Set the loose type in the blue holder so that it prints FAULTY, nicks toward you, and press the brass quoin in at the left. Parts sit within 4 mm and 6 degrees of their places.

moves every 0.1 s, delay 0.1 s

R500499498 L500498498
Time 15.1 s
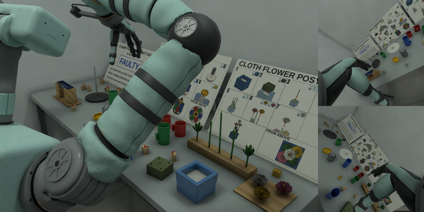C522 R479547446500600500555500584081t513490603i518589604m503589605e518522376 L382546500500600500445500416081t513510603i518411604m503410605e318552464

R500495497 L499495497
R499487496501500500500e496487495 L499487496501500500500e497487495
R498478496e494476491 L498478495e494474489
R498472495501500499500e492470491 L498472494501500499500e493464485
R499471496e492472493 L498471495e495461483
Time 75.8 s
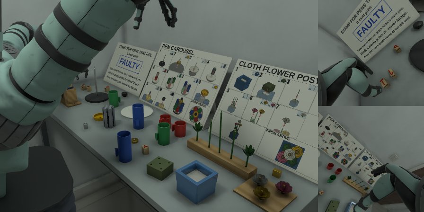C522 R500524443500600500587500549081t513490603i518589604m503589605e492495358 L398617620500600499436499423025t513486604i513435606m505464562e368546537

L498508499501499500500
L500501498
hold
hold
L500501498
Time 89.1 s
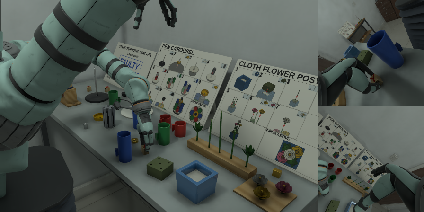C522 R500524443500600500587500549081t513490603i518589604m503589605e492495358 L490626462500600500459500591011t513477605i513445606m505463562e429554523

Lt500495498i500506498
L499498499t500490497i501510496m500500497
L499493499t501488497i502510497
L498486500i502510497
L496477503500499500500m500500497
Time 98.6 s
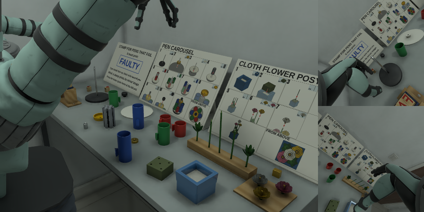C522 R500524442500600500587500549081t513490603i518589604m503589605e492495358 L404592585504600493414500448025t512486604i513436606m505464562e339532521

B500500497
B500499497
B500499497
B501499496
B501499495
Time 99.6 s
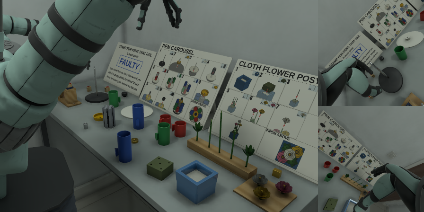C522 R502524438500600500589500546081t513490603i518589604m503589605e492495354 L411592584504600493413500451025t512486604i513436606m505464562e344532522

B501499493
B501498493
B501498492
B501499492
B501499492
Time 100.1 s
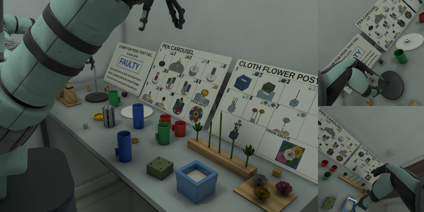C522 R504524434500600500590500543081t513490603i518589604m503589605e491495351 L418592583504600493411500454023t512486604i514440605m505464562e348532523

Li499495500 B502498491
B502498491
B501498492
Li500501500 B501498491
Li500501500 B501499491
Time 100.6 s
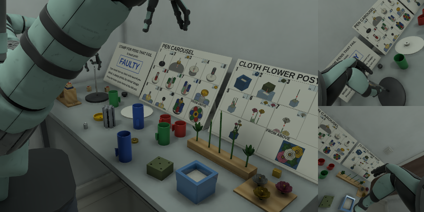C522 R507524430500600500592500540081t513490603i518589604m503589605e491495347 L425592582504600493410500457025t512486604i512435605m505464562e354532524

B501499491
B502498491
B502498492
B501498492
B501498491
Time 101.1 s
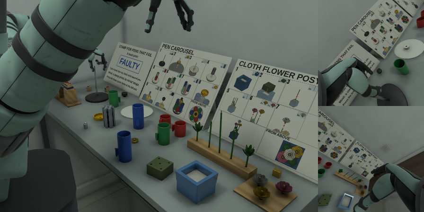C522 R509524426500600500593500537081t513490603i518589604m503589605e490495343 L432592581503600492408500460025t512486604i512436605m505464562e359532525

B501499491
B501499492
B501499493
B501498493
B501498493
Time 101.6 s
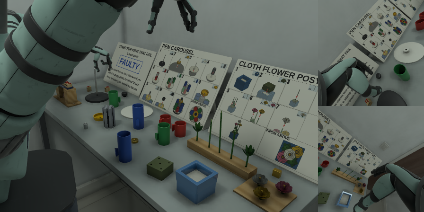C522 R510524422500600500594500534081t513490603i518589604m503589605e489495340 L438592579503600492407500463025t512486604i512436605m505464562e363532525

B501499493
B501499494
B501499494
B501499495
B501499495
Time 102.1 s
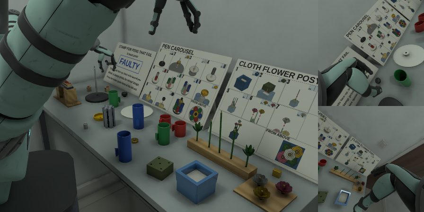C522 R511524419500600500595500532081t513490603i518589604m503589605e488495337 L443592577503600492406500465025t512486604i512436605m505464562e367532526

B501499496
B501499496
B500500497
B500500498
B501500498
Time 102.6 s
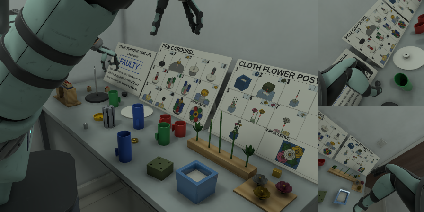C522 R512524417500600500595500531081t513490603i518589604m503589605e488495336 L446592577503600492406500466025t512486604i512436605m505464562e369532526

hold
hold
B500499498
B501498492
L499497498 B502497482
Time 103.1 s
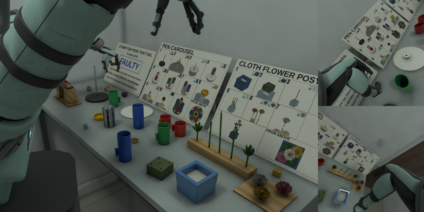C522 R512524416500600500596500529081t513490603i518589604m503589605e488495335 L448592576503600492406500467025t512486604i512436605m505464562e371532526

B504495472
B506492462
B507490453
B508489444
B509488437
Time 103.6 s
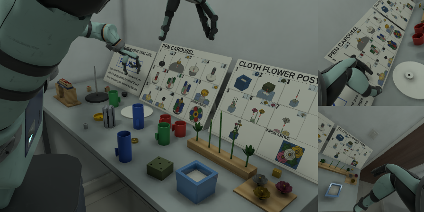C522 R519524394500600500599500514081t513490603i518589604m503589605e481495318 L480592563501600492402500482025t512486604i512436605m505464562e396532525

B510486431
B511485426
B511485423
B511485422
B511484421
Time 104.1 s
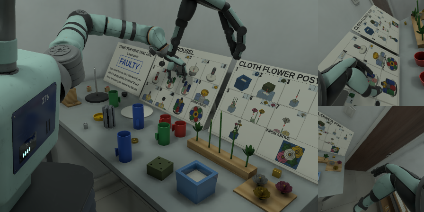C522 R520524355500600500599500486081t513490603i518589604m503589605e463495292 L530592527499600492401500511025t512486604i512436605m505464562e439532515

B511484422
B511485424
B511486428
B510487434
B508488441
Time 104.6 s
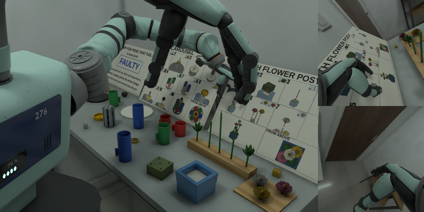C522 R511524316500600500591500459081t513490603i518589604m503589605e439495272 L568592479497600492407500538025t512486604i512436605m505464562e477532493

B507490448
B507492456
B505493466
B503495477
B502498487
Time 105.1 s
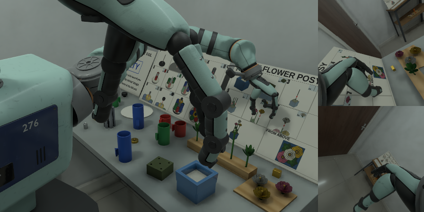C522 R501524297500600500584500445081t513490603i518589604m503589605e423495265 L583592448496600493414500552025t512486604i512436605m505464562e495532477

hold
hold
hold
hold
hold
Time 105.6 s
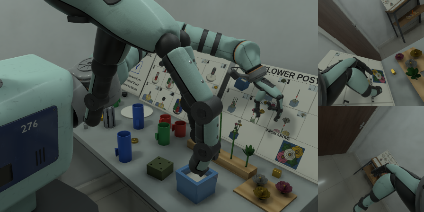C522 R501524297500600500584500445081t513490603i518589604m503589605e422495264 L583592448496600493415500552025t512486604i512436605m505464562e496532476

hold
hold
hold
L502499492499502501500
L507501482498504501500
L511507474497506502500
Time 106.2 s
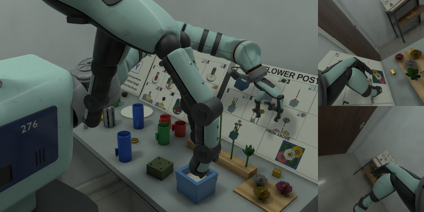C522 R501524297500600500584500445081t513490603i518589604m503589605e422495264 L584593446495600492416500554025t512486604i512436605m505464562e499532474

L513516469496507502500
L512529471496506502500
L509540477497505502500
L504541487
L501537494499501500500
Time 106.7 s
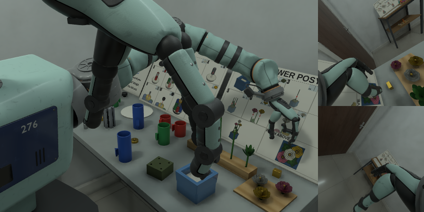C522 R501524297500600500584500445081t513490603i518589604m503589605e422495264 L591608432489598487422500563025t512486604i512436605m505464562e514535465

L499527498
L498517500
L498507500
hold
L499498499
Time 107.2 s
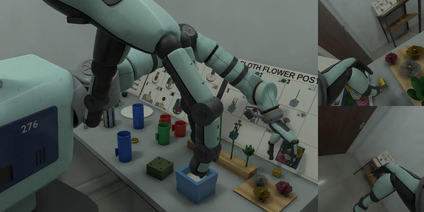C522 R501524297500600500584500445081t513490603i518589604m503589605e422495264 L591619431489598486422500563025t512486604i512436605m505464562e518537462

hold
hold
L498500499500502500500
L497502497500505499500
L496505496501506499500
L496508497501506500500
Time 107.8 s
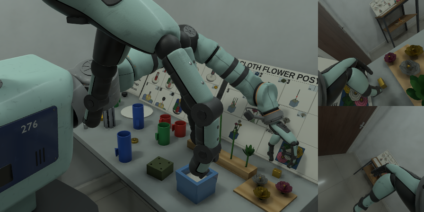C522 R501524297500600500584500445081t513490603i518589604m503589605e422495264 L591621430489598487426501567025t512486604i512436605m505464562e519538461

L496509498500504500500
L497509498500503500500
L498506499
L499503500
L498501500
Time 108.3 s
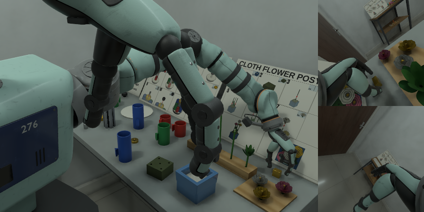C522 R501524297500600500584500445081t513490603i518589604m503589605e422495264 L590626429488599488430500571025t512486604i512436605m505464562e521541460

hold
L499498500
hold
Lt500497500i500503500
Lt500495500i500505500
L498498499500499500500i500505500
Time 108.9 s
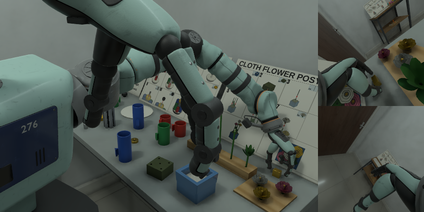C522 R501524297500600500584500445081t513490603i518589604m503589605e422495264 L590627429488599488430500571021t512485604i513438605m505464562e522541459

Lt500496500i500505500
Lt500496500i500506500
Lt500496500i500506500
L499498500t500496500i500506500
Lt500496500i500506500
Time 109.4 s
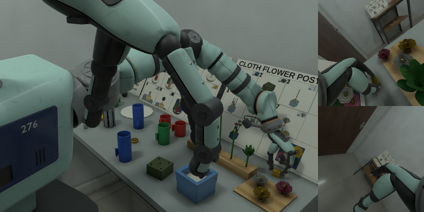C522 R501524297500600500584500445081t513490603i518589604m503589605e422495264 L590627429488599488429500570012t513479604i513445606m505464562e521541460

Lt500496500i500502500
Li501505498
Lt501491497i502511496m500500498
Lt502485495i503517494m500500497
L499497500t502484495
L499492500t502483495m500500497
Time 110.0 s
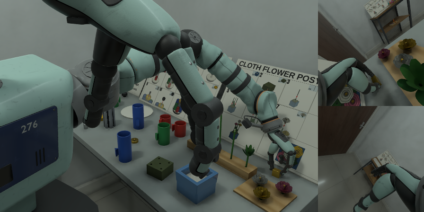C522 R501524297500600500584500445081t513490603i518589604m503589605e422495264 L590627429488599488429500570009t513477604i513448605m505464560e521541460

L498485500m500500497
L498475499500501499500
L499465499m500500497
L499455500
L498449500
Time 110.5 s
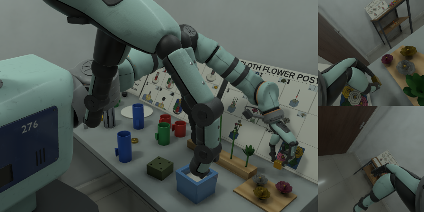C522 R501524297500600500584500445081t513490603i518589604m503589605e422495264 L590615429489599488430501571009t513477604i513448605m506463556e516535464

L499451500m500500498
L499458499500500501500
L499469499
L499479499m500499499
L498488500
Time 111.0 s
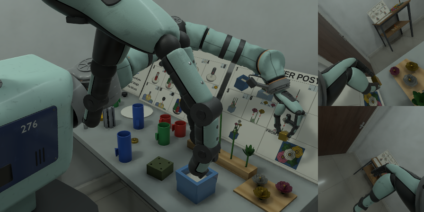C522 R501524297500600500584500445081t513490603i518589604m503589605e422495264 L590593429488599488429500571009t513477604i513448605m506463554e511533467

hold
hold
hold
B500500502
B499501507
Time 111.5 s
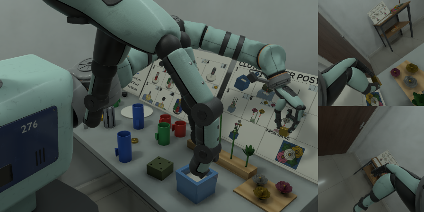C522 R501524297500600500584500445081t513490603i518589604m503589605e423495264 L589592430488599488429500571010t513477604i513448605m506463553e510532467

B497502515
B495503523
B494504531
B493505539
B492506546
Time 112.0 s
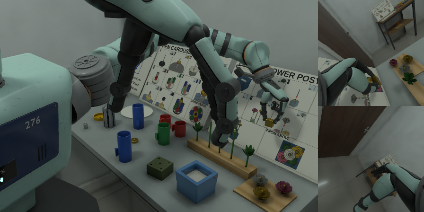C522 R507524309500600500589500454081t513490603i518589604m503589605e432495269 L582592450489599487423500563010t513477604i513448605m506462553e499532479

L499498499 B490507553
B489507559
B488507565
B487508569
B486509573
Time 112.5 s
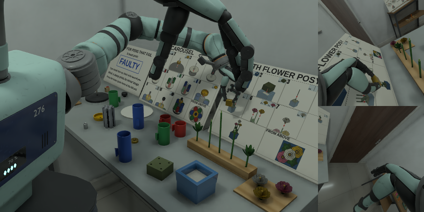C522 R516524342500600500598500478081t513490603i518589604m503589605e452495282 L553592497493599485409500542010t513477604i513448605m506462553e469532502

B486509576
B485510579
B485510581
B485510582
B485509582
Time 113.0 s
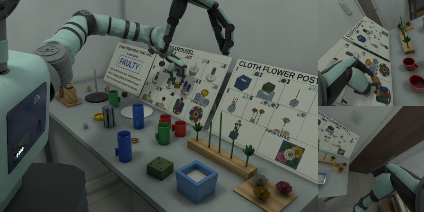C522 R517524378500600500600500505081t513490603i518589604m503589605e473495305 L510592538497599483401500515010t513477604i513448605m506462553e423532521

B484509582
B485510580
B486509577
B486509574
B487509570
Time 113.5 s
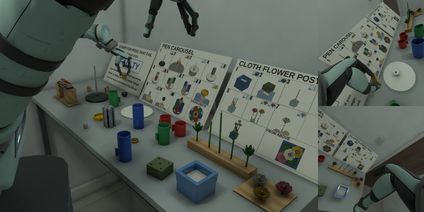C522 R506524417500600500594500535081t513490603i518589604m503589605e486495334 L451592567503599483401500485010t513477604i513448605m506462553e374532525

B488508565
B489507560
B490506554
B491506547
B492505540
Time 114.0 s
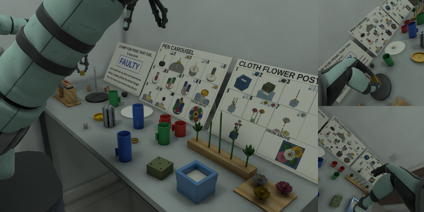C522 R491524441500600500584500555081t513490603i518589604m503589605e489495357 L405592576506599484407500464010t513477604i513448605m506462553e339532518

B494504533
B496503526
B497502518
B498501509
hold
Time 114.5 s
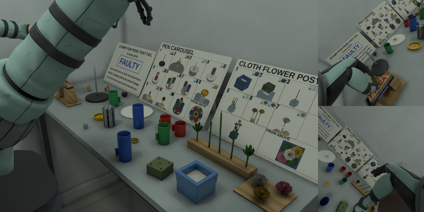C522 R484524450500600500579500562081t513490603i518589604m503589605e490495366 L386592577508599485410500456010t513477604i513448605m506462553e325532514

hold
hold
hold
hold
L495498506500497500500
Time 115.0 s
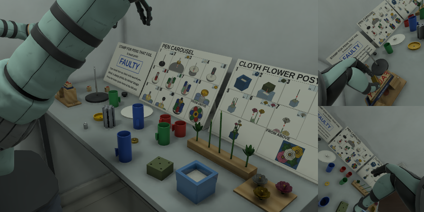C522 R484524450500600500579500562081t513490603i518589604m503589605e489495366 L386592577508599485411500455010t513477604i513448605m506462553e325532514

L491498515500493500500
L486501525500489500500
L483505530500486500500
L484513527501487500500
L488520520501491500500
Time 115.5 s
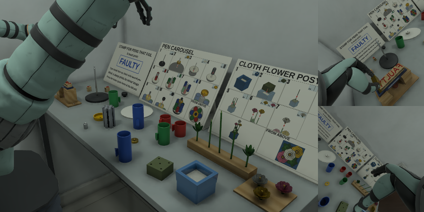C522 R484524450500600500579500562081t513490603i518589604m503589605e489495366 L379597591511598486421500438010t513477604i513448605m506462553e331534517

L493520510501495500500
L498515502
L500507499
hold
hold
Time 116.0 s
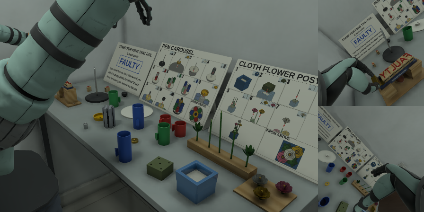C522 R484524450500600500579500562081t513490603i518589604m503589605e490495365 L378603593511598487423500436010t513477604i513448605m506462553e333537519

hold
L501498497
L503498496500501500500
L504498496
L503499496
L502500496
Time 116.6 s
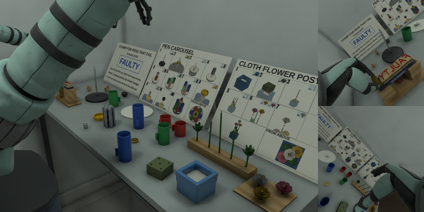C522 R484524450500600500579500562081t513490603i518589604m503589605e489495366 L379604592511598487423500437010t513477604i513448605m506462553e333536519

L500501497
L500501499
L500501499
L500501498
L500501498
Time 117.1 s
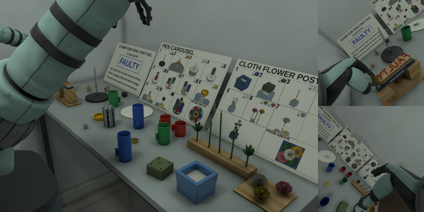C522 R484524450500600500579500562081t513490603i518589604m503589605e489495366 L379605592511598487423500436010t513477604i513448605m506462553e333537520

L500500498
hold
hold
hold
Lt503484495m500500499
L499497499
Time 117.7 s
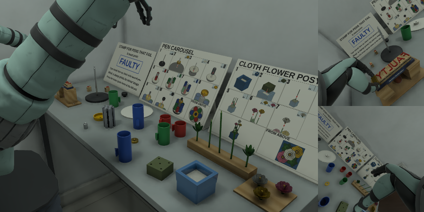C522 R484524450500600500579500562081t513490603i518589604m503589605e489495366 L379606592511598487423500436010t513477604i513448605m506462553e334537520

hold
hold
hold
L499500498t502477491i504523490m500500501
L499502498t503472489i505527487
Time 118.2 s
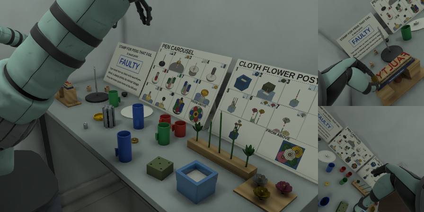C522 R484524450500600500579500562081t513490603i518589604m503589605e489495366 L379606592511598487423500437009t514477604i513448605m506463552e334537520

L500503498t503472488
L499503499i506528486
L499502499500498500500
L499501498500497500500
L500501498500499500500
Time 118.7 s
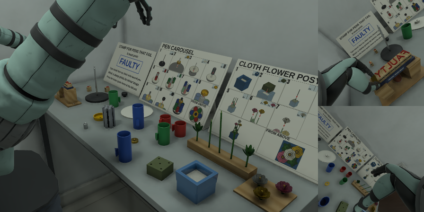C522 R484524450500600500579500562081t513490603i518589604m503589605e489495366 L379608592512598487424501435008t514476604i513448605m506463553e334538520

L500501498500503501500
L500501499500505501500
L500501499500504500500
L500501498500501500500
L500500498500498500500
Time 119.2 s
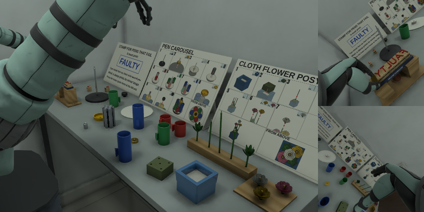C522 R484524450500600500579500562081t513490603i518589604m503589605e489495366 L379608592511598487421501438008t515476604i513448605m506463553e335538521

L500498498500497501500t501472488i506528486m500500499
L500497498
L499495498500500500500
L499494498
hold
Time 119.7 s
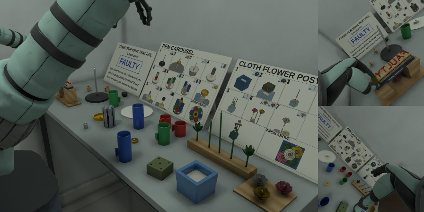C522 R484524450500600500579500562081t513490603i518589604m503589605e489495366 L379607592511598487423500437008t514476604i513448605m506463552e334538520

L500496498
hold
hold
hold
L499496498
L499495498
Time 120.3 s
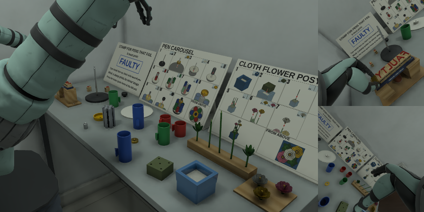C522 R484524450500600500579500562081t513490603i518589604m503589605e489495365 L379607592511598487423500437008t514476604i513448605m506463552e334537520

L500495498
L500495498
hold
L500497499
hold
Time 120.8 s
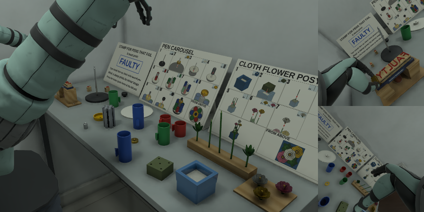C522 R484524450500600500579500562081t513490603i518589604m503589605e489495366 L379606592511598487423500437008t513476604i513448605m506463552e333537520

hold
hold
hold
L500500498
L500502498
L500503498
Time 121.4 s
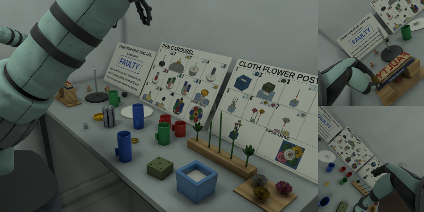C522 R484524450500600500579500562081t513490603i518589604m503589605e489495366 L379606592511599487423500437008t513476604i513448605m506463552e334537520

L499503499
L499503499500497500500
L500502498500496500500
L500502498500499500500t502473489
L500502499500503500500
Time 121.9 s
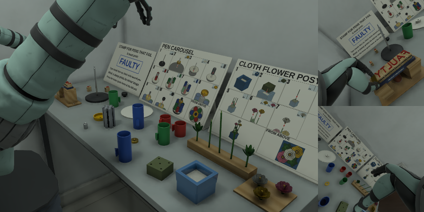C522 R484524450500600500579500562081t513490603i518589604m503589605e489495366 L379608592512598487424500435008t513476604i513448605m506463552e334538520

L500501499500506500500
L500501499500506500500
L500501498500501501500
L500501498500497501500
L499501498500497500500
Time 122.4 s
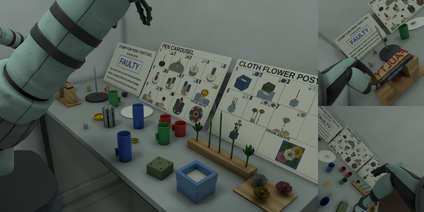C522 R484524450500600500579500562081t513490603i518589604m503589605e489495366 L379608592511599487422500437008t514476604i513448605m506463552e335538520

hold
hold
hold
L499499499
L499496499
L500494498
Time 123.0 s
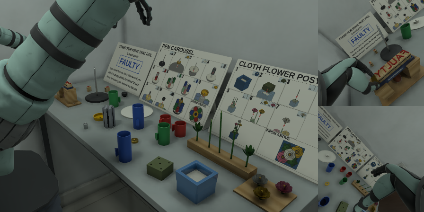C522 R484524450500600500579500562081t513490603i518589604m503589605e489495366 L379608592511598487423500437008t513476604i513448605m506463552e334538520

L500493498
Lt501472488
hold
hold
hold
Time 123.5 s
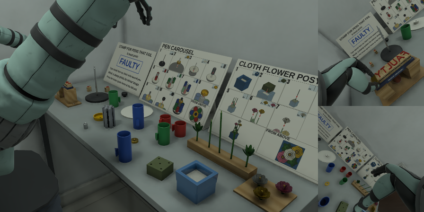C522 R484524450500600500579500562081t513490603i518589604m503589605e489495365 L379607592511598487423500437008t513476604i513448605m506463552e334537520

hold
L499499498
L499500498
L500500499
L500499498
L499498498
